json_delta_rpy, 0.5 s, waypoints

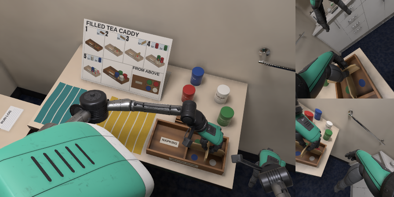R 429 -343 196, 0 0 -100, 100 0 0, 96, tips 15 -12 123, 21 106 124, 4 106 125, -13 107 122, -28 104 102. L 467 -174 98, -1 -2 -100, -24 97 -1, 1, tips 15 -37 124, 23 -53 125, 6 -53 125, -10 -43 57, -22 -41 52. Base. Camera -27 -194 1072, 49 29 -82, 51 -86 0

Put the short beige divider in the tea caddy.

{"right": {"position": {"x": -0.1, "y": 0.1, "z": 0.0}}, "left": {"position": {"x": -0.5, "y": 0.9, "z": -6.2}, "grip": 0.00, "thumb": {"thumb_x": 1.0, "thumb_y": -6.1, "thumb_z": -2.5}, "index": {"index_x": -0.7, "index_y": 3.5, "index_z": -1.3}, "middle": {"middle_x": 0.4, "middle_y": 2.9, "middle_z": -1.8}, "ring": {"ring_x": -0.1, "ring_y": 0.7, "ring_z": 0.5}, "little": {"little_x": 0.3, "little_y": 0.0, "little_z": 0.0}}}
